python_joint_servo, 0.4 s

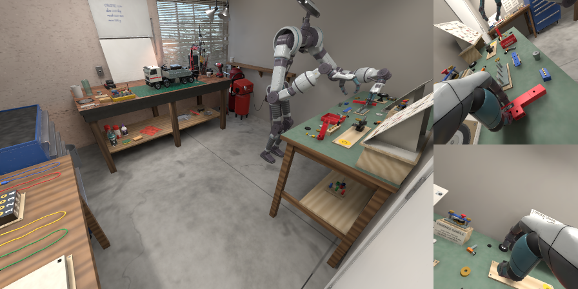R joints 22 19 -4 131 13 -71 21, 651 -210 1071, 48 15 -87, 88 -5 47, 42, tips 21 26 153, 30 89 154, 6 89 154. L joints 44 36 -23 87 75 -84 -57, 687 261 895, 0 0 -100, -23 97 0, 16, tips 21 -39 153, 30 -75 155, 5 -75 154. Torso joints 542. Base. Camera 1091 -1799 1474, -66 51 -55, 61 79 0
right.servo_j([0.376, 0.333, -0.063, 2.291, 0.224, -1.240, 0.374])
right.gripper.move(0.042)
right.move_thumb(0.021, 0.026, 0.153)
right.move_index(0.030, 0.089, 0.154)
right.move_middle(0.006, 0.089, 0.154)
left.servo_j([0.772, 0.635, -0.408, 1.522, 1.309, -1.466, -0.991])
left.gripper.move(0.016)
left.move_thumb(0.021, -0.039, 0.153)
left.move_index(0.030, -0.075, 0.155)
left.move_middle(0.005, -0.075, 0.154)
torso.move(0.542)
base.move(0.000, 0.000, 0.000)

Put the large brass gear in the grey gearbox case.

right.servo_j([0.268, 0.231, -0.027, 2.273, 0.379, -1.046, 0.440])
right.move_index(0.030, 0.089, 0.155)
right.move_middle(0.005, 0.089, 0.154)
left.servo_j([0.788, 0.649, -0.390, 1.626, 1.288, -1.485, -0.829])
left.gripper.move(0.001)
left.move_thumb(0.025, -0.072, 0.139)
left.move_index(0.029, -0.052, 0.145)
left.move_middle(0.006, -0.063, 0.149)
